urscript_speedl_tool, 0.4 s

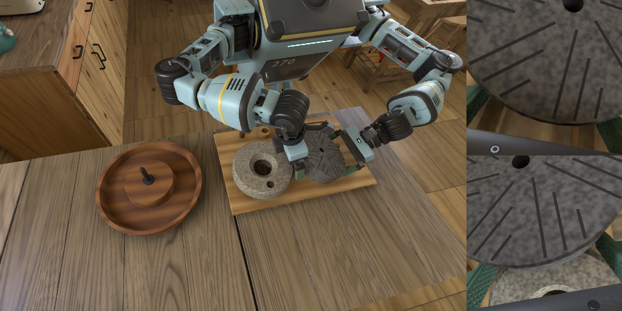R 186 541 346, 27 96 7, 22 1 -98, 110. L 321 603 379, -78 59 -21, -27 -2 96, 110. Base. Camera 634, 3 84 54, 100 -3 0

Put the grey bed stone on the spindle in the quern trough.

speedl(in_tool([0.001, 0.000, -0.004, 0.01, 0.13, 0.01]), a=5) # right
rq_move(0) # right
speedl(in_tool([0.018, -0.001, -0.017, 0.00, -0.06, 0.01]), a=5) # left
rq_move(0) # left
set_base([0.000, 0.000, 0.000])
